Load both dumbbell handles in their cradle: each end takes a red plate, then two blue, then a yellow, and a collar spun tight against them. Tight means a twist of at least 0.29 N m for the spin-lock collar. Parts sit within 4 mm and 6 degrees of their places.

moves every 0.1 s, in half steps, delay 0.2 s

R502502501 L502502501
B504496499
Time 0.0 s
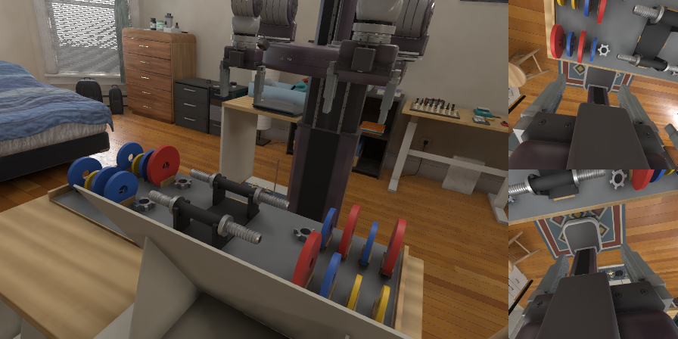C526 R496548461500600500411500546094e505426484 L553537393500600500411500546094e577428432

B513487498
B524475497
L488506499 B531467495
B533465494
B529470495
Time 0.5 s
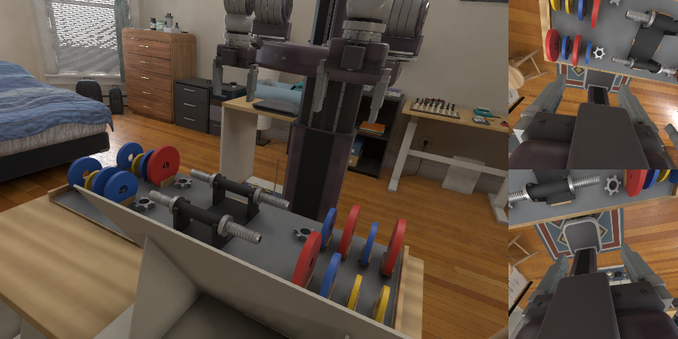C526 R485548458500600500411500546094e493427481 L542537390500600500411500546094e564428428

B519480497
hold
hold
hold
hold
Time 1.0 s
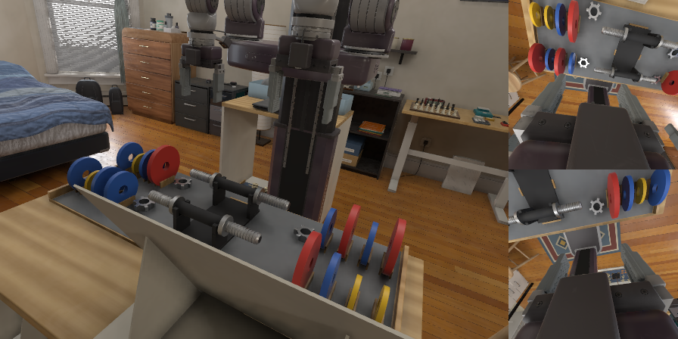C526 R472548455500600500412500547094e482426478 L528537387500600500412500547094e552427425

hold
hold
hold
hold
hold
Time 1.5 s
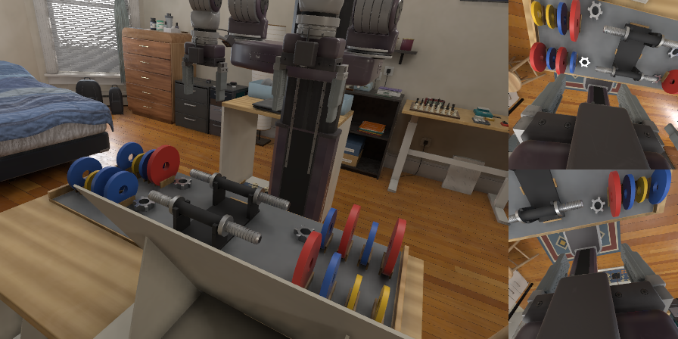C526 R471548455500600500412500547094e481426478 L527537386500600500412500547094e552428425

R503500502 L503500502
R499502502500500500460 L500502500500500500460
R487514497501500498460 L503518490500500500460
R472526491504500498460 L507538475497500500460
R455544483508500496474 L514562455496500502478
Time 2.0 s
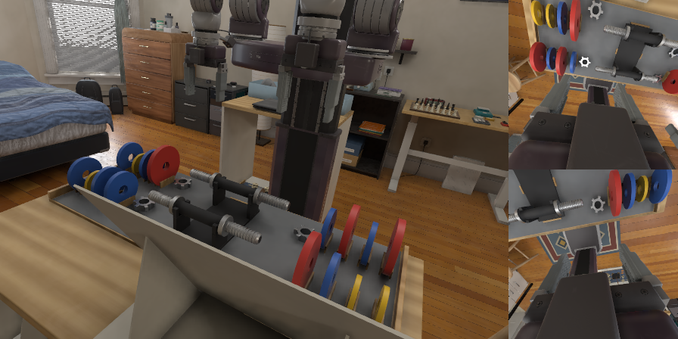C526 R471549455500600500412500547058e481427477 L528538386500600500412500547054e552429424

R441558475512500494500 L518580441496500502500
R433572472512500494500 L523596434496500502500
R429574471512500494500 L523600434495500504500
R430570476514500495500 L522596439493500502500
R430564476511500496500 L522590439493500502500
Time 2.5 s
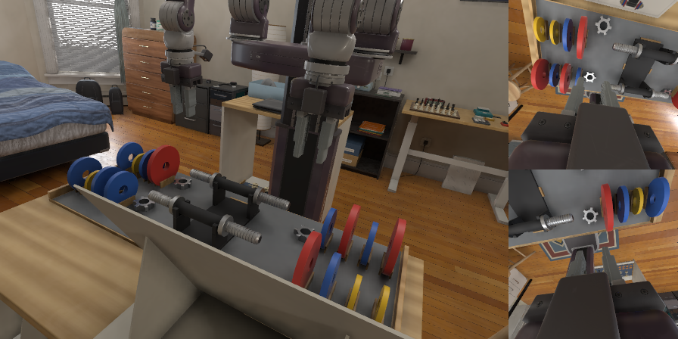C526 R456563449507599510412501547032e466443465 L532558370498600498412500547032e551445409

R442554481510500497500 L519574449493500502500
R458542486507500498500 L516556462
R476524492 L509532479
L505514494
L502502501497500500500
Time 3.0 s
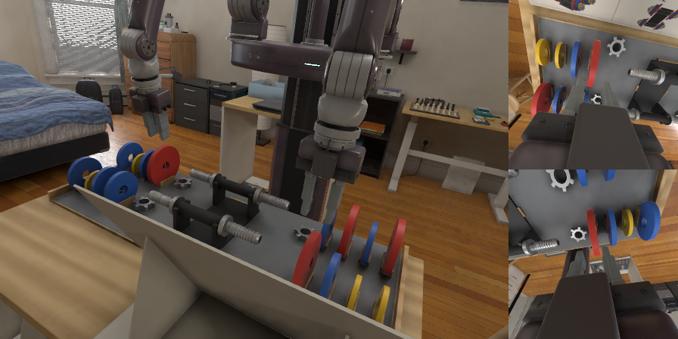C526 R442575444511598519412501548032e456458459 L536575358497600495412500547032e553462400

R500500503
L502502501
R502516504 L500518500
R505536506 L498534499
R507548510 L497546498
